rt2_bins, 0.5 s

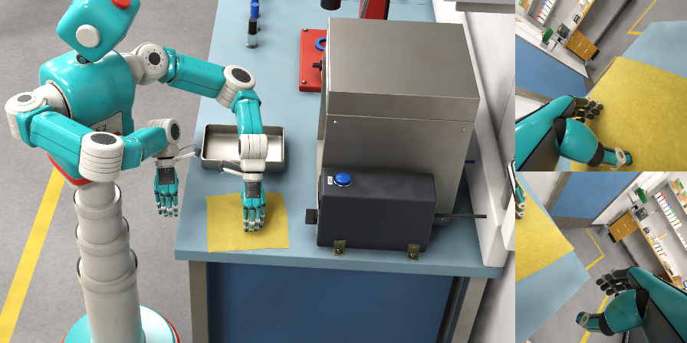R 283 34 942, 6 2 -100, 79 -61 4, 38, tips 10 7 82, 14 55 83, 3 55 83, -8 56 80, -19 57 72. L 378 163 890, -1 -6 -100, -80 60 -3, 56, tips 10 3 82, 14 -64 82, 3 -63 83, -8 -64 80, -19 -64 70. Camera 1360 -720 2215, -55 51 -67, 67 75 2

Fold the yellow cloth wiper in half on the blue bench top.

0 145 150 122 128 128 128 101 128 128 128 128 128 128 128 128 128 128 128 128 128 128 128 143 146 145 128 128 128 60 128 125 128 128 132 128 128 131 128 128 133 128 128 132 129
